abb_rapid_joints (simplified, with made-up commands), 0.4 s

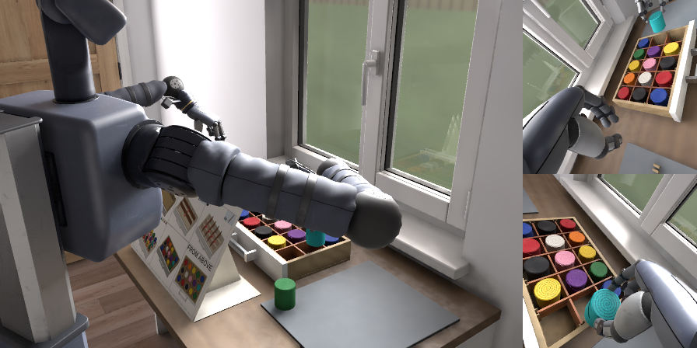R joints 46 72 -61 112 63 -43 40, 511 -282 154, -2 26 -97, 99 14 1, 30, tips 15 16 124, 15 76 125, 6 45 63, -10 43 55, -22 42 50. L joints 77 35 -70 64 106 -67 -50, 653 158 244, 3 -8 -100, -31 95 -9, 16, tips 15 -31 125, 24 -62 125, 7 -63 125, -10 -40 66, -21 -39 60. Torso joints 718. Camera -529 -745 753, 79 48 -38, 51 -86 -2
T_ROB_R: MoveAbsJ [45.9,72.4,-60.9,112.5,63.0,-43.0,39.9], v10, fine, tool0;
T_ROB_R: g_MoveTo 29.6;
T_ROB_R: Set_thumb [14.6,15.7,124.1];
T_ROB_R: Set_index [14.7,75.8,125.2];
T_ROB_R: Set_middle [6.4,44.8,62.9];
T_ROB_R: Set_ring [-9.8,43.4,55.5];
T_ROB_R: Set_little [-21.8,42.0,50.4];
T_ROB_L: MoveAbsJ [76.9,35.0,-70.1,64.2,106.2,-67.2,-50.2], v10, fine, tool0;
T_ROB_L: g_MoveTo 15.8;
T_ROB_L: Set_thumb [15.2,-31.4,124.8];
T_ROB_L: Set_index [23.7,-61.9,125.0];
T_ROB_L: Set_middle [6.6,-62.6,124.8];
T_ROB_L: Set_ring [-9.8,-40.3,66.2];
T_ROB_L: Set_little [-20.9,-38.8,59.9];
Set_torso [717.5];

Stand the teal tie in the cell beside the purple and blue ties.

T_ROB_R: MoveAbsJ [45.8,65.2,-61.7,107.0,60.7,-43.4,37.9], v150, fine, tool0;
T_ROB_R: g_MoveTo 14.7;
T_ROB_R: Set_thumb [15.2,27.4,122.3];
T_ROB_R: Set_index [15.9,64.5,123.2];
T_ROB_R: Set_middle [6.4,44.9,62.9];
T_ROB_R: Set_ring [-9.9,43.7,55.3];
T_ROB_R: Set_little [-21.2,41.2,51.0];
T_ROB_L: g_MoveTo 15.7;
T_ROB_L: Set_thumb [15.2,-31.5,124.8];
T_ROB_L: Set_index [23.7,-61.8,125.0];
T_ROB_L: Set_middle [6.6,-63.5,125.4];
T_ROB_L: Set_ring [-9.9,-40.3,66.2];
T_ROB_L: Set_little [-20.7,-38.7,59.9];
